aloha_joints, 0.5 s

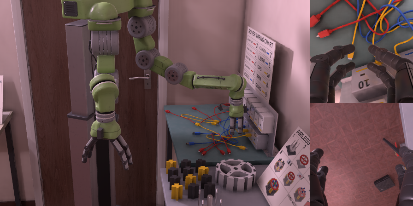R joints 63 4 78 35 106 164 39, 297 -618 265, 0 0 -100, 100 7 0, 126, tips 18 -74 147, 18 74 147, -18 74 147, -18 -74 147. L joints -7 13 46 37 31 -112 -43, 606 159 87, 8 10 -99, -6 99 9, 22, tips 18 19 147, 18 -19 147, -18 -19 147, -18 19 147. Torso joints 814. Base. Camera 847 -1629 918, -33 87 -37, 93 36 1
[-0.124, 0.220, 0.809, 0.652, 0.534, -1.963, -0.754, 0.17, 0.018, 0.019, 0.147, 0.018, -0.019, 0.147, -0.018, -0.019, 0.147, -0.018, 0.019, 0.147, 1.098, 0.078, 1.363, 0.618, 1.848, 2.860, 0.679, 1.00, 0.018, -0.074, 0.147, 0.018, 0.074, 0.147, -0.018, 0.074, 0.147, -0.018, -0.074, 0.147, 0.814, 0.000, 0.000, 0.000]

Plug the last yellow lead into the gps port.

[-0.108, 0.389, 0.624, 0.548, 0.573, -1.860, -1.039, 0.18, 0.018, 0.019, 0.147, 0.018, -0.019, 0.147, -0.018, -0.019, 0.147, -0.018, 0.019, 0.147, 1.099, 0.077, 1.365, 0.618, 1.848, 2.860, 0.678, 1.00, 0.018, -0.074, 0.147, 0.018, 0.074, 0.147, -0.018, 0.074, 0.147, -0.018, -0.074, 0.147, 0.814, 0.000, 0.000, 0.000]
